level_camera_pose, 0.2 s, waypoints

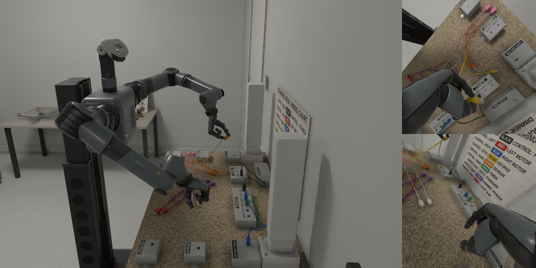R -20 663 1066, -2 100 6, 87 -2 49, 15, tips 17 25 124, 25 68 125, 6 43 75, -13 40 66. L 125 569 1562, 79 59 -14, 60 -80 -1, 3, tips 18 -32 124, 25 -59 125, 6 -45 63, -14 -43 57. Base. Camera 808, 0 34 94, 100 0 0
R495666517498600506587498549015t500500500i500500500m500500500r500500500 L531642641579559486560420499003t500500500i500500500m500500500r500500500 B500500500

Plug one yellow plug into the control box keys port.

R495666516498600506587498549014m500500499 L531636636581556483557418507000t502490497i499509497
